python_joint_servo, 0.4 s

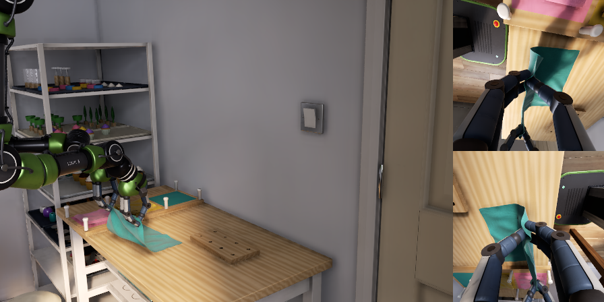R joints -22 -16 105 -15 -47 -153, 416 -103 895, 5 6 -100, -100 -4 -6, 0, tips 0 -8 146, 12 3 148, -12 3 148. L joints -29 -16 105 -24 -53 -134, 403 75 897, 5 -9 -99, 99 11 4, 0, tips 0 5 147, 12 -5 148, -12 -6 147. Torso joints 791. Base. Camera -136 -1302 1383, 59 78 -21, 80 -61 -3
right.servo_j([-0.385, -0.285, 1.824, -0.263, -0.819, -2.673])
right.gripper.move(0.000)
right.move_thumb(0.000, -0.008, 0.146)
right.move_index(0.012, 0.003, 0.148)
right.move_middle(-0.012, 0.003, 0.148)
left.servo_j([-0.506, -0.276, 1.825, -0.424, -0.917, -2.347])
left.gripper.move(0.000)
left.move_thumb(0.000, 0.005, 0.147)
left.move_index(0.012, -0.005, 0.148)
left.move_middle(-0.012, -0.006, 0.147)
torso.move(0.791)
base.move(0.000, 0.000, 0.000)

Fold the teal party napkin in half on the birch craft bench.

right.servo_j([-0.351, -0.192, 1.747, -0.235, -0.874, -2.702])
right.move_thumb(0.000, 0.004, 0.141)
right.move_index(0.012, -0.007, 0.143)
right.move_middle(-0.012, -0.006, 0.143)
left.servo_j([-0.469, -0.192, 1.757, -0.380, -0.959, -2.419])
left.move_thumb(0.000, -0.007, 0.140)
left.move_index(0.012, 0.005, 0.143)
left.move_middle(-0.012, 0.003, 0.143)
